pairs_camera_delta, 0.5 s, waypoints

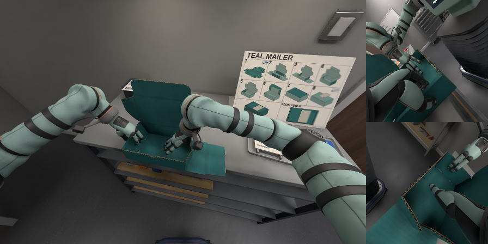R 10 110 461, 34 72 60, -90 6 44, 25, tips 47 87 62, 23 121 81, 4 129 86. L -191 77 467, 0 70 71, -98 -14 14, 15, tips 13 -25 103, 17 -52 104, 3 -53 104. Base. Head 0 31. Camera 1270, 0 -70 -71

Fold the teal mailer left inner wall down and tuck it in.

R: position x=+3 y=+6 z=+5 rotation rx=-1.4 ry=+2.1 rz=-2.1 grip=-15 thumb thumb_x=+0 thumb_y=+0 thumb_z=+0 index index_x=+0 index_y=-1 index_z=+0 middle middle_x=+0 middle_y=-14 middle_z=+13 | L: position x=-6 y=-1 z=+4 rotation rx=-0.1 ry=+0.0 rz=+0.0 grip=-15 thumb thumb_x=+1 thumb_y=-22 thumb_z=-7 index index_x=+0 index_y=+17 index_z=-7 middle middle_x=+0 middle_y=+8 middle_z=-3 | base forward=+0 left=+0 turn_left=+0.0 | head pan=-0.1 tilt=+0.0
